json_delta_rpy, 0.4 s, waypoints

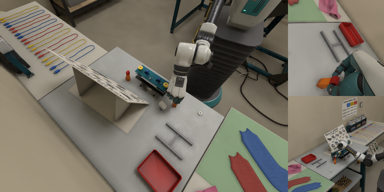R 693 -186 71, 0 0 -100, 96 26 0, 9, tips 16 29 125, 16 61 126, 7 45 62, -10 43 56, -22 42 51. Base. Camera 1039 -203 630, -45 -20 -87, -44 90 2

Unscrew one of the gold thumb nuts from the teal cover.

{"arm": {"position": {"x": 0.3, "y": -1.1, "z": 21.7}, "grip": 0.24, "thumb": {"thumb_x": -1.0, "thumb_y": -9.0, "thumb_z": -0.1}, "index": {"index_x": -1.0, "index_y": 11.2, "index_z": -0.2}, "middle": {"middle_x": 0.0, "middle_y": -0.1, "middle_z": 7.4}, "ring": {"ring_x": 0.1, "ring_y": -1.9, "ring_z": 4.9}, "little": {"little_x": 0.9, "little_y": -2.2, "little_z": 5.1}}}
